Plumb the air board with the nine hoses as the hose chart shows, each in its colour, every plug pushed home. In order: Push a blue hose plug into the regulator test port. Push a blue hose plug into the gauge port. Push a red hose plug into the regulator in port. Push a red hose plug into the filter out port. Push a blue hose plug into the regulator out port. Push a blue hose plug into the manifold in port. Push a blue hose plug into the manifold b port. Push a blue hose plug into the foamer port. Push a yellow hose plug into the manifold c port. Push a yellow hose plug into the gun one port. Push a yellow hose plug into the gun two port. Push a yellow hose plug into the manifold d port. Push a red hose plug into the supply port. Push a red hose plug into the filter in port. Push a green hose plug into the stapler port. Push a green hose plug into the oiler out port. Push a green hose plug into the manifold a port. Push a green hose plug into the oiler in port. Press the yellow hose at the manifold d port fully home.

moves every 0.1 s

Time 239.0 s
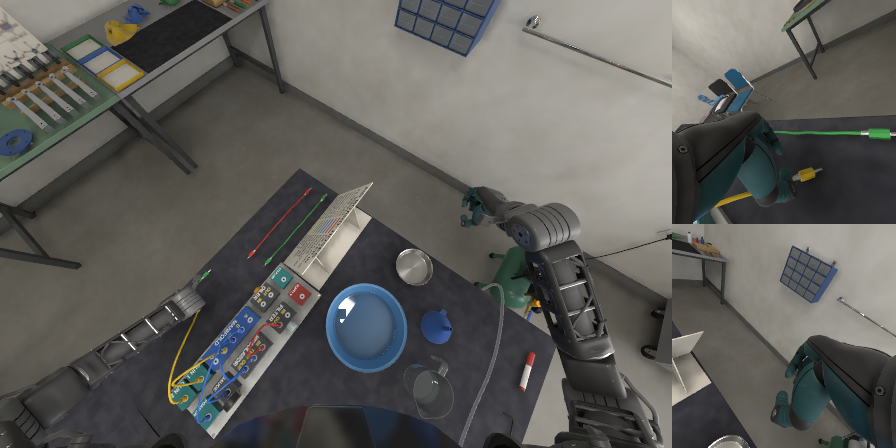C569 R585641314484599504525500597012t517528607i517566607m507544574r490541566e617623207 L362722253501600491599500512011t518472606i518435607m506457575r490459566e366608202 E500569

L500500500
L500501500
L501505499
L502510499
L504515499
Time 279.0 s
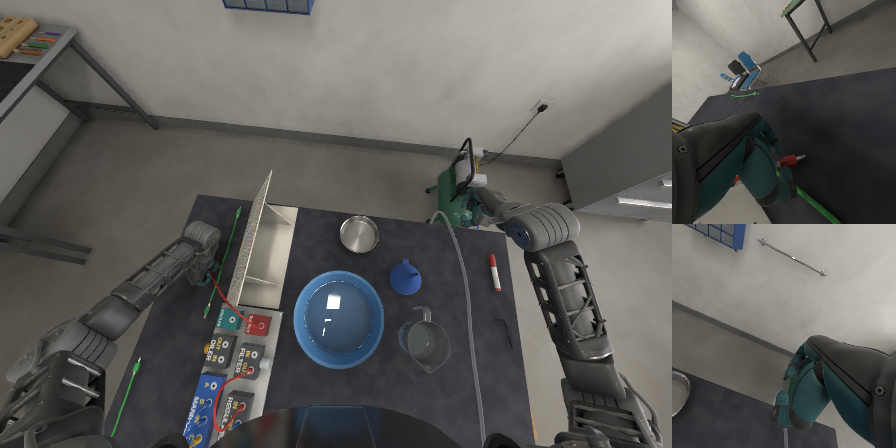C568 R588641315484599504526500597012t517528607i517566607m507544574r490541566e619623208 L386709285512599489565500576011t517472607i517434608m507456574r490460566e379616235 E500569

L499507501
L499504500
hold
hold
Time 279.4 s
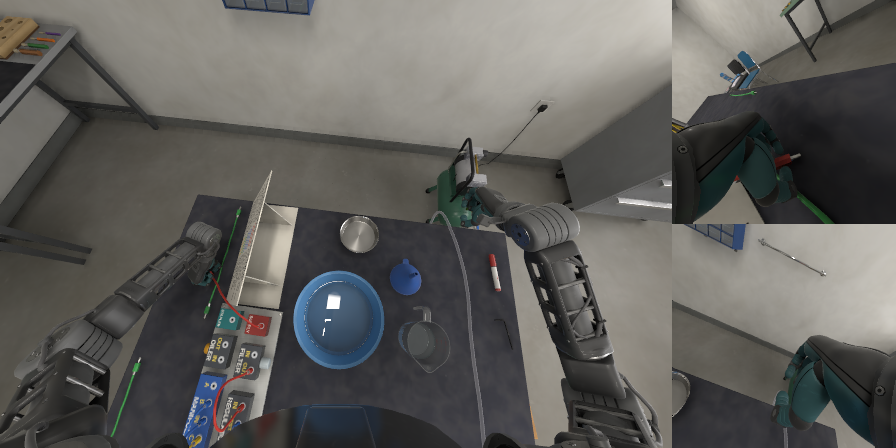C568 R588641315484599505526500597012t517528607i517566607m507544574r490541566e619623208 L386711286512599489565500576011t517472607i517434608m507456574r490460566e380617235 E500569

hold
L500500501t500495500i501505500
L501500501
Li500505500
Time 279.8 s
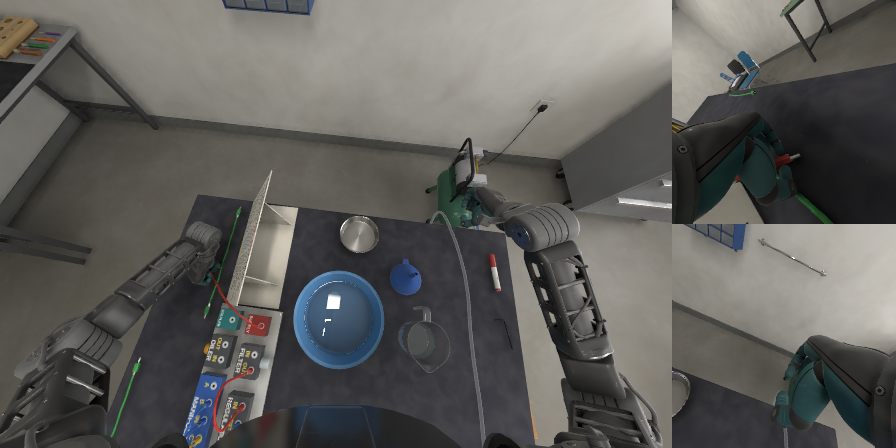C568 R588641315484599505526500597012t517528607i517566607m507544574r490541566e619623208 L386711286512599489565500576006t517469607i518438608m507456574r490460566e380617236 E500569

L501500500i500505500
Li500505500
Lt500501499i500503499
Lt501493495i502508494m500500498r500499498
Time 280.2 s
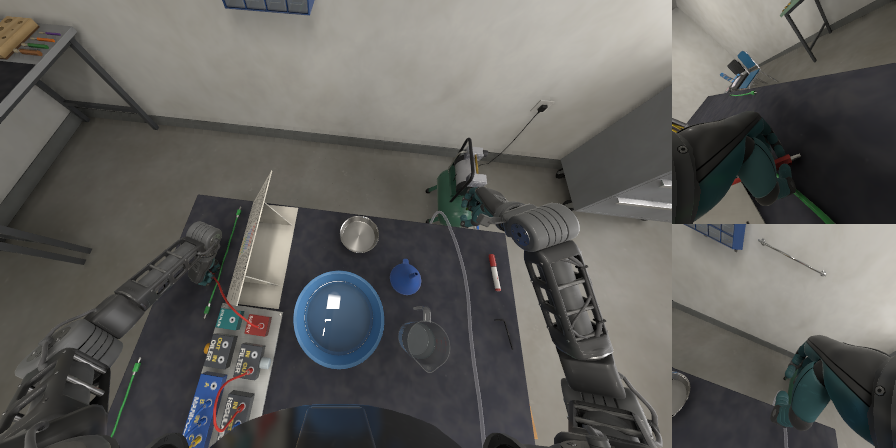C568 R588641315484599505526500597012t517528607i517566607m507544574r490541566e619623208 L386711286512599489565500576004t517468607i518441609m507456574r490460566e380617236 E500569

L500499500t502486492i503513491m500500497r500500497
L500496500t502481490i503517490m500500497
L500492500m500500497r500500497
L500486501m500500497r500500497
